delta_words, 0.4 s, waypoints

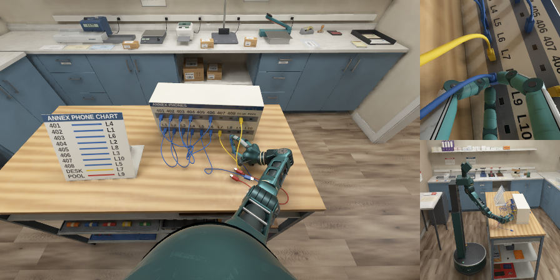R 114 613 515, -65 2 76, 53 -71 47, 12, tips 0 -8 152, 17 10 153, -14 8 152. Base. Head 0 50. Camera 669, 0 77 64, 100 0 0

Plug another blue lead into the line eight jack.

R left 11 away 7 tipaway 0 close 12t500508496i486492494m500500500 B500500500 E502500
